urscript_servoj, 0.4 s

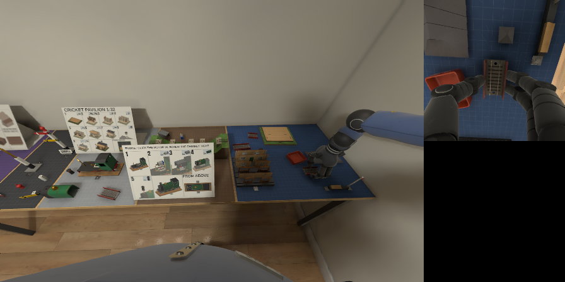R joints 100 62 -121 108 -67 -3 -59, 668 -469 40, 1 0 -100, -97 -22 -1, 38, tips 0 -30 176, 15 30 177, -15 30 178. Torso joints 735. Base. Camera 134 7 750, 66 14 -73, 20 -98 -1
servoj([1.7367, 1.0846, -2.1100, 1.8763, -1.1673, -0.0506, -1.0328])
rq_move(191)
set_thumb([0.000, -0.030, 0.176])
set_index([0.015, 0.030, 0.177])
set_middle([-0.015, 0.030, 0.178])
set_torso([0.735])
set_base([0.000, 0.000, 0.0000])

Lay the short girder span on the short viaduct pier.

servoj([1.7685, 1.0952, -2.0903, 1.8914, -1.2129, -0.0282, -1.0257])
rq_move(216)
set_thumb([0.000, -0.010, 0.170])
set_index([0.015, 0.014, 0.173])
set_middle([-0.015, 0.014, 0.174])
set_base([0.000, 0.000, -0.0002])
